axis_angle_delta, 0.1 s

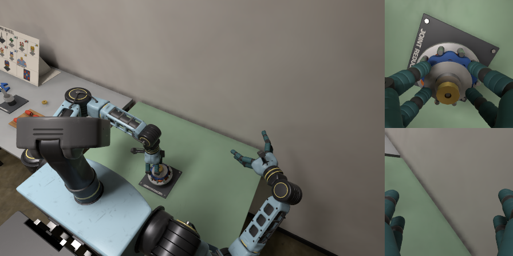R 518 -277 314, 66 72 -20, 72 -55 42, 112, tips 19 -66 131, 19 66 131, -19 66 131, -19 -66 131. L 363 68 99, 0 0 -100, 91 43 0, 42, tips 19 29 131, 19 -29 131, -19 -30 131, -19 29 131. Base. Camera -54 -334 997, 59 31 -75, 50 -87 3

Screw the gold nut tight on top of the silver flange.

right position: 0.0 0.0 0.0; rotation: -0.29 -0.87 -0.39 0.1; thumb: 0.0 0.0 0.0; index: 0.0 0.0 0.0; middle: 0.0 0.0 0.0; ring: 0.0 0.0 0.0
left position: -0.8 -0.7 0.0; rotation: 0.00 0.00 1.00 33.0; gripper: 4.1; thumb: 0.0 -0.3 0.0; index: 0.0 0.3 0.0; middle: 0.0 0.3 0.0; ring: 0.0 -0.3 0.0
base: 0.0 0.0 0.0
